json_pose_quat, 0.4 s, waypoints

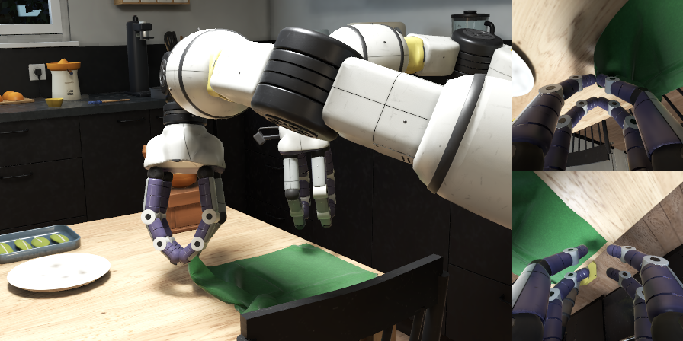R 747 -63 832, -10 -4 -99, 33 -95 0, 39, tips 29 -33 235, 29 32 235, -29 33 235, -29 -33 235. L 857 267 830, -13 26 -96, -92 -38 3, 0, tips 30 8 235, 29 -15 235, -29 -9 236, -29 10 236. Camera 131 1174 1232, 51 -83 -21, -85 -52 -2
{"right": {"position": [0.747, -0.063, 0.832], "rotation": [0.011, 0.985, 0.165, -0.052], "gripper": 0.039, "thumb": [0.029, -0.033, 0.235], "index": [0.029, 0.032, 0.235], "middle": [-0.029, 0.033, 0.235], "ring": [-0.029, -0.033, 0.235]}, "left": {"position": [0.857, 0.267, 0.830], "rotation": [0.070, -0.820, 0.553, 0.129], "gripper": 0.000, "thumb": [0.030, 0.008, 0.235], "index": [0.029, -0.015, 0.235], "middle": [-0.029, -0.009, 0.236], "ring": [-0.029, 0.010, 0.236]}}

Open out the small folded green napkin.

{"right": {"position": [0.742, -0.054, 0.824], "rotation": [0.008, 0.985, 0.165, -0.053], "gripper": 0.040, "index": [0.029, 0.033, 0.235], "middle": [-0.029, 0.032, 0.235]}, "left": {"position": [0.876, 0.278, 0.785], "rotation": [0.086, -0.807, 0.572, 0.120], "thumb": [0.029, -0.016, 0.223], "index": [0.029, 0.020, 0.218], "middle": [-0.029, 0.027, 0.217], "ring": [-0.029, -0.026, 0.217]}}
